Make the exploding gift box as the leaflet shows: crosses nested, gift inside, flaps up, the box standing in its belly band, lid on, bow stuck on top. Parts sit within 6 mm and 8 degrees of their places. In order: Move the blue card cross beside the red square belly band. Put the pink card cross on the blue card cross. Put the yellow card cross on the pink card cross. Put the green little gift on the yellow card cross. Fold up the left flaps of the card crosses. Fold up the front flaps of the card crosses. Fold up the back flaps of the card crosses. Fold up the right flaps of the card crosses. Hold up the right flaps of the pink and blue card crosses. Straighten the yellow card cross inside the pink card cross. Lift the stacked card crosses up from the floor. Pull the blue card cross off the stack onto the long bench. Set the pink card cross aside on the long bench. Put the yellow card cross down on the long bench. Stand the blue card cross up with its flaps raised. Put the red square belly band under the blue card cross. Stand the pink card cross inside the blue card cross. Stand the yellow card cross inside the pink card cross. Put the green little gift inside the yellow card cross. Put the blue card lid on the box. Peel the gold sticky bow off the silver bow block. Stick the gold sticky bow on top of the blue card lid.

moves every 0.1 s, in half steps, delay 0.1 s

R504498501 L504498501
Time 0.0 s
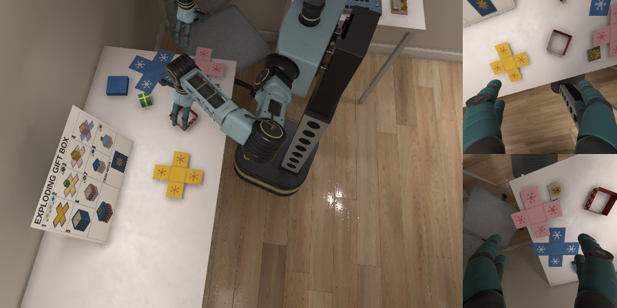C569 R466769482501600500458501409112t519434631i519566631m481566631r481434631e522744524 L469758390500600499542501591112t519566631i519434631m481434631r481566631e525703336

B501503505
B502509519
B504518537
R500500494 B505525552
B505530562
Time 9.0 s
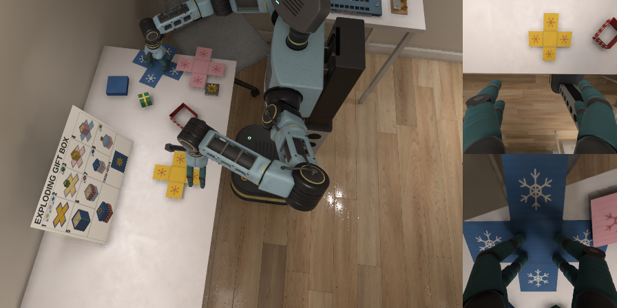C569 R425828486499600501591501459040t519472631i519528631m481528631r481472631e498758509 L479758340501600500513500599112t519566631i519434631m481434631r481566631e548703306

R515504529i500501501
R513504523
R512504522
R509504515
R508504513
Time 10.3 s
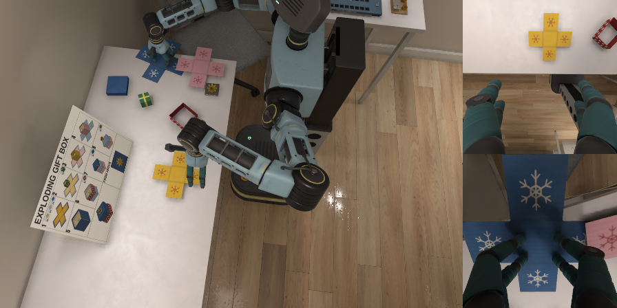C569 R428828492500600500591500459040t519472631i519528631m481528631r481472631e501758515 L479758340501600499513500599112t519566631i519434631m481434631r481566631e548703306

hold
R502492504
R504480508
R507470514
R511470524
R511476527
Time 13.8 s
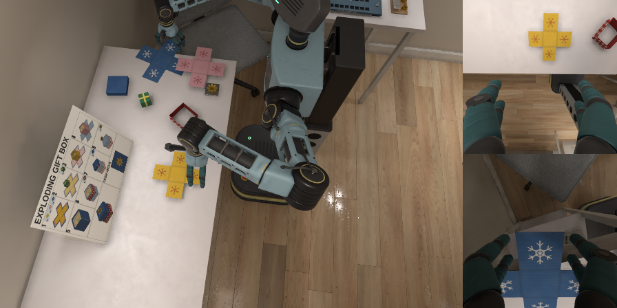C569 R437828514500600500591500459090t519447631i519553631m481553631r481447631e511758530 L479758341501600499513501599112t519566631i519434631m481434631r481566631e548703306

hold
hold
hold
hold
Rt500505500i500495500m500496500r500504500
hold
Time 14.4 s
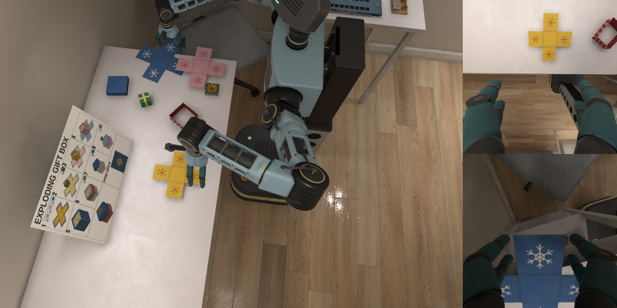C569 R437830514500600500591500459090t519447631i519553631m481553631r481447631e511759529 L479758341501600499513501599112t519566631i519434631m481434631r481566631e548703306

Rt500505500m500496500r500504500
Rt500505500i500495500m500496500r500504500
Rt500505500i500495500m500496500r500504500
Rt500505500i500495500m500495500r500504500
Rt500501500i500500499m500495500r500504500
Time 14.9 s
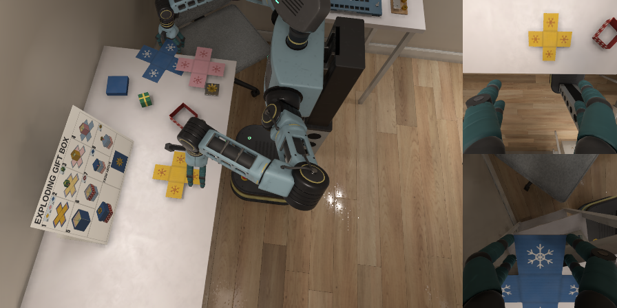C569 R437830514500600500591500459076t519455631i519547631m481547631r481453631e511759529 L479758341501600499513501599112t519566631i519434631m481434631r481566631e548703306

Ri500501500m500495500r500504500
Rt500501500i500498500m500499500r500501500
Rt500505500i500492501m500494500r500506500
Rt500509500i500486500m500488500r500511500
Rt500509500m500487500r500513500
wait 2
R499496502
R495492504500502500500
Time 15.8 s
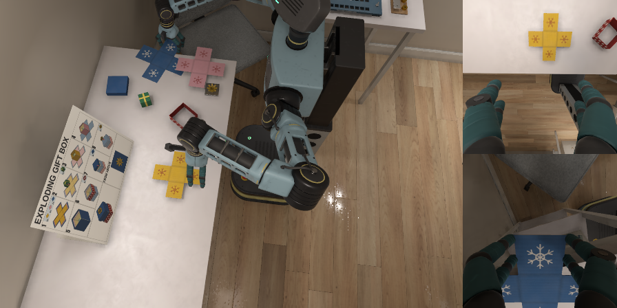C569 R437830514500600500591500459073t519456631i519545631m481545631r481456631e511759529 L479758341501600499513501599112t519566631i519434631m481434631r481566631e548703306

R489492505500506500500
R487494508500512500500
R485496509500518500500
R485498509502520501500
R486498507502522501500
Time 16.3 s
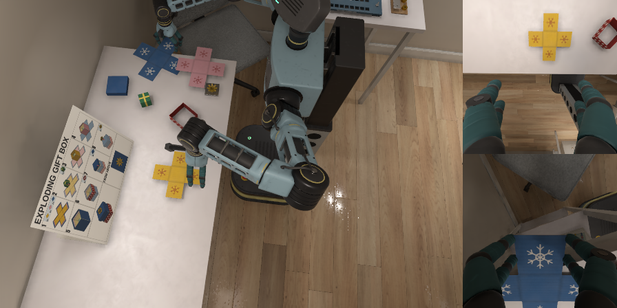C569 R435829516500600500588500452073t519456631i519545631m481545631r481456631e510758528 L479758341501600499513501599112t519566631i519434631m481434631r481566631e548703306

R486498507502522501500
R485498509500522500500
R486498507500520500500
R487498508500520500500
R488496507502516501500
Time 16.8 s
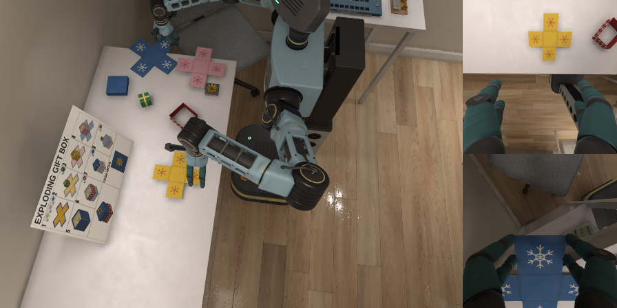C569 R431829517500600501580500440073t519456631i519545631m481545631r481456631e507758524 L479758341501600499513501599112t519566631i519434631m481434631r481566631e548703306

R491498506502514501500
hold
R499500502499506502500
hold
hold
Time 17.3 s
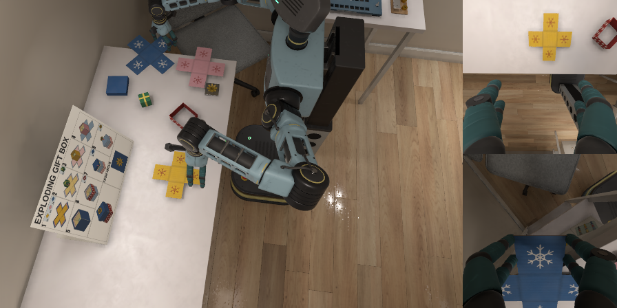C569 R430829518500600501575501433073t519456631i519545631m481545631r481456631e505758522 L479758341501600499513501599112t519566631i519434631m481434631r481566631e548703306

R502498501500500500500
hold
hold
hold
R503490499t500511499i500483499m500483499r500516499
R503478499t500512499i500482499m500482499r500517499
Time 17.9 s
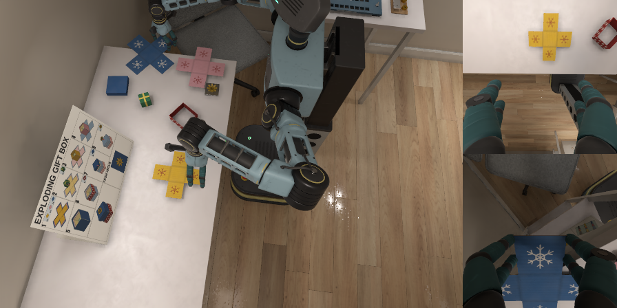C569 R429829518500600501574500433073t519456631i519545631m481545631r481456631e505758522 L479758341501600499513501599112t519566631i519434631m481434631r481566631e548703306

R504460498
R505450496t500511500
R507446490e504476519
R510448481
R514458468
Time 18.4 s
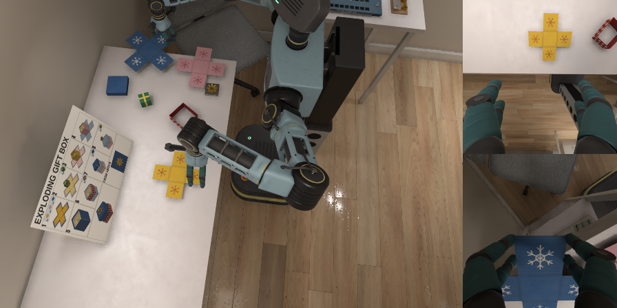C569 R430821517500600501575501433072t519457631i519545631m481545631r481456631e506755525 L479758341501600499513501599112t519566631i519434631m481434631r481566631e548703306

R519468457
R521478449
R522482445
R523482443
R521482442
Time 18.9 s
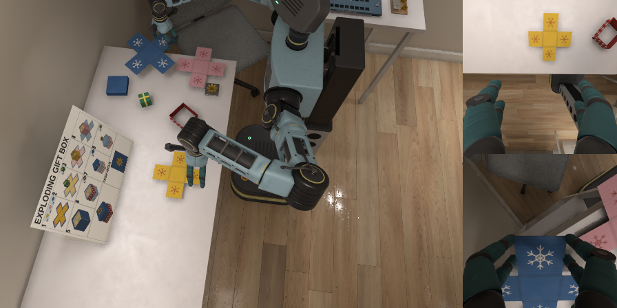C569 R433815508500600501574501433072t519457631i519545631m481545631r481456631e508753528 L479758341501600499513501599112t519566631i519434631m481434631r481566631e548704306

R520484448
R517486456
R515488467
R511492476
R509496487
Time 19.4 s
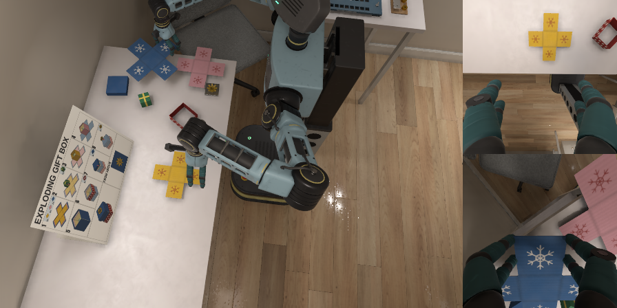C569 R437812498500600501574501433072t519457631i519545631m481545631r481456631e508754528 L479758340501600499513501599112t519566631i519434631m481434631r481566631e548704306

hold
hold
hold
R508500488
R515500477
R525500459
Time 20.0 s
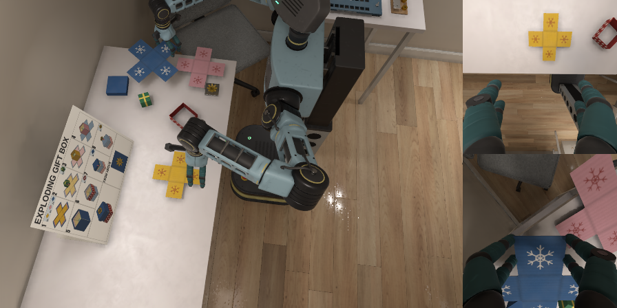C569 R437812497500600501574501433072t519457631i519545631m481545631r481456631e508754528 L479758341501600499513501599112t519566631i519434631m481434631r481566631e548704306

R533500445497500501500
R537502436
R539502433
R539504433497498501500
R538504434
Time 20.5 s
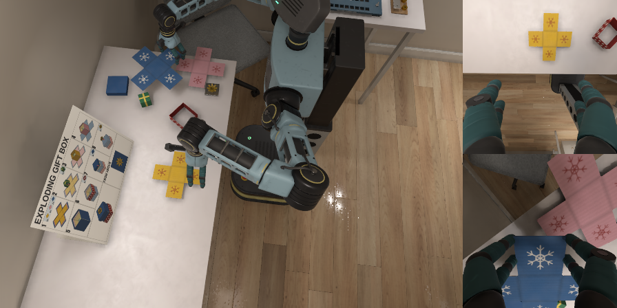C569 R443812486499600500574501433071t519457631i519545631m481545631r481456631e508756528 L479758340501600499513501599112t519566631i519434631m481434631r481566631e548704306

R538504434
R541502434497500501500
R543502435
R543502435e491506485
R541502434
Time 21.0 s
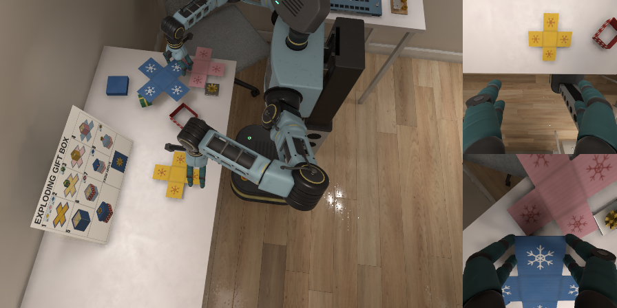C569 R451813472499600499575500434071t519457631i519545631m481545631r481457631e508758526 L479758340501600499513501599112t519566631i519434631m481434631r481566631e548704306

R539502433497500501500
R539502433
R538502434
R538502434
R539502433497498501500
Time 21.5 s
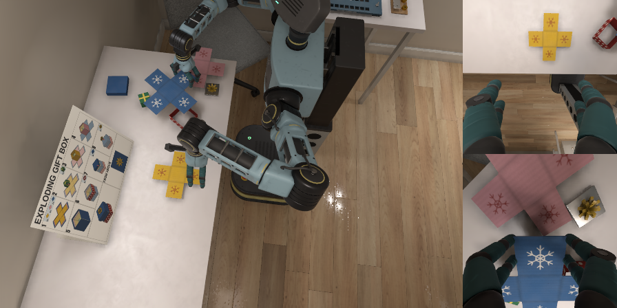C569 R459814458498600498575500434071t519457631i519545631m481544631r481457631e505760521 L479758340501600499513501599112t519566631i519434631m481434631r481566631e548703306

R541502431
R541504431
R539508437497500501500
R536514442
R531524453
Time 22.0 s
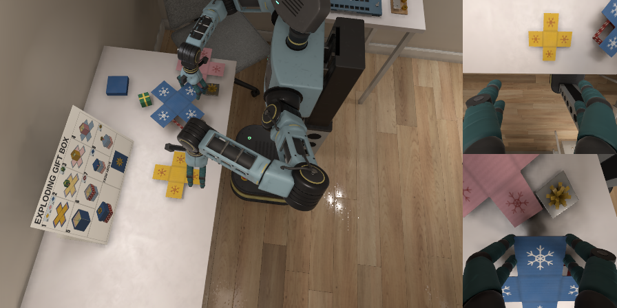C569 R467815444498600497575500434071t519457631i519545631m481544631r481457631e502763514 L479758340501600499513501599112t519566631i519434631m481434631r481566631e548703306

R526532464
R518532476
R513524487
R508514496
hold
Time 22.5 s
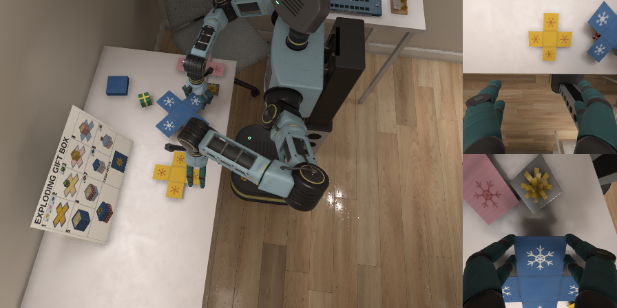C569 R471820436498600497575499434071t519458631i519545631m481544631r481457631e502767509 L479758340501600499513500599112t519566631i519434631m481434631r481566631e548703306

hold
R502500501
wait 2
R502502501
R502504501
R500504500
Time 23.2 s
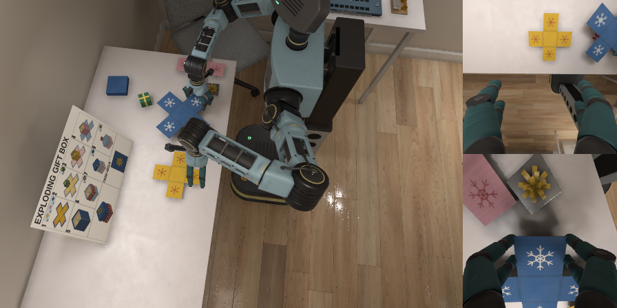C569 R471821436498600496575499434071t519458631i519545631m481544631r481457631e502767509 L479758340501600499513500599112t519566631i519434631m481434631r481566631e548703306

R500504500
R500504500498500499500
R502504501
hold
R501502503
